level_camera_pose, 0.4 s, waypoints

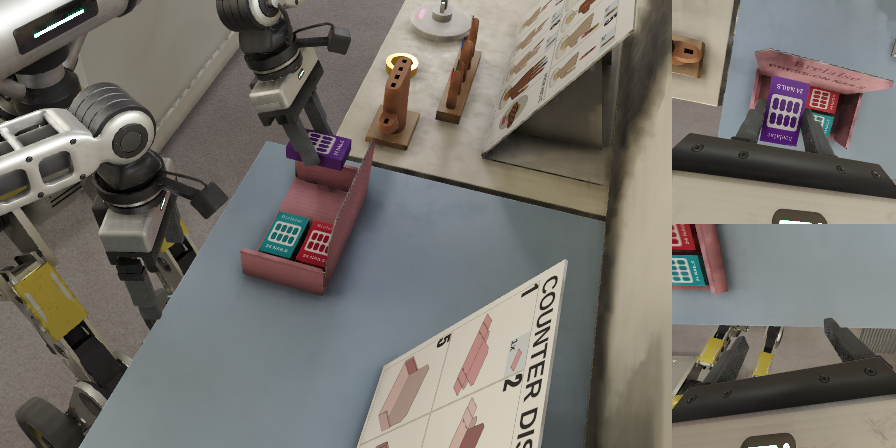R -178 628 512, 7 100 0, -7 0 -100, 100. L -9 629 734, 39 91 -12, -31 0 -95, 45. Base. Camera 753, 2 73 68, 100 -3 0
R455657378507600500493500400100 L498657434539591488469500405045 B500500500

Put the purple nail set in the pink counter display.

R456657378 L498672433539591487469500405041
